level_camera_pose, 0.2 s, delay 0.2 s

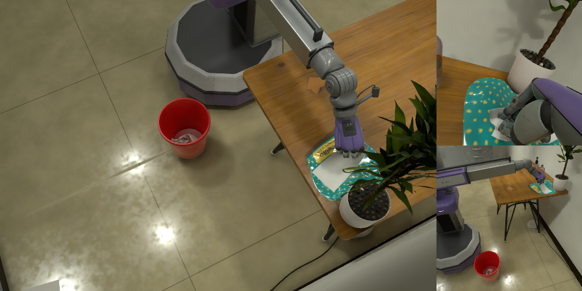R 383 1120 462, 28 96 -8, 2 -9 -100, 0, tips 16 39 123, 26 48 119, 7 50 124, -8 31 75, -18 31 68. Camera 1907, -2 92 40, 100 2 0
R596780366528596492502491400000t500500500i500500500m500500500r500500500l500500500

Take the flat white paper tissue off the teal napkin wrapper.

R596777366t505536479i493488494m497481488r500499494l502499494
